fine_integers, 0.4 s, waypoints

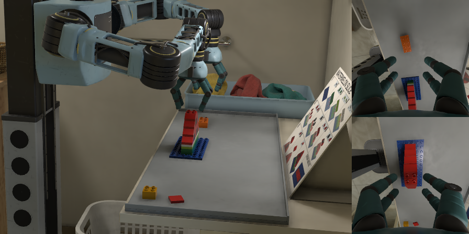R 383 0 150, -2 2 -100, 100 -5 -2, 50, tips 19 -33 131, 19 33 131, -19 33 131, -19 -34 131. L 411 250 156, 0 0 -100, 99 -17 0, 55, tips 19 35 131, 19 -36 131, -19 -35 131, -19 36 131. Base. Camera 552 -1675 559, -12 96 -26, 99 13 3
38268,41,14954,-22570,-21499,28,5017,1861,-3337,13124,1857,3300,13088,-1857,3337,13135,-1857,-3389,13145,41092,24973,15585,23963,20247,-1,5464,1854,3518,13050,1857,-3566,13054,-1857,-3529,13103,-1857,3572,13124,0,0,0

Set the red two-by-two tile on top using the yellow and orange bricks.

38366,-1123,15132,-21166,-22968,-16,3129,1861,-2796,13011,1857,2573,12980,-1857,2588,13028,-1857,-2635,13034,41087,24975,15566,23964,20249,6,5527,1854,3539,13052,1857,-3553,13057,-1857,-3537,13050,-1857,3537,13121,-12,1,0
